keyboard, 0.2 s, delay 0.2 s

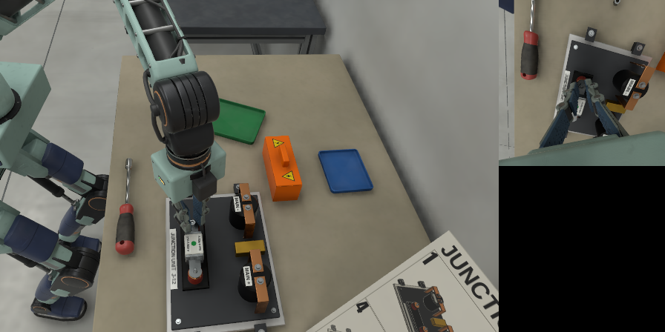R -49 603 364, 0 100 0, 79 0 62, 16. Camera 674, 7 77 63, 100 -9 0

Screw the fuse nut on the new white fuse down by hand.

> q12
